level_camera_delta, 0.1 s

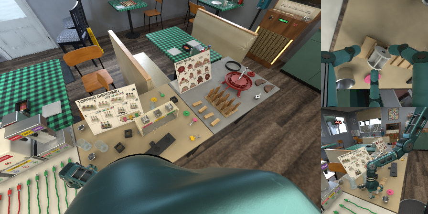R -418 882 82, 27 95 16, 81 -31 50, 60, tips 0 -38 153, 34 19 152, -33 19 152. Base. Head -25 55. Camera 923, 0 82 57, 100 0 0

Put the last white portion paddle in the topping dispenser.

R500500500500500500483t500512500i491495500m510494500 B500500500
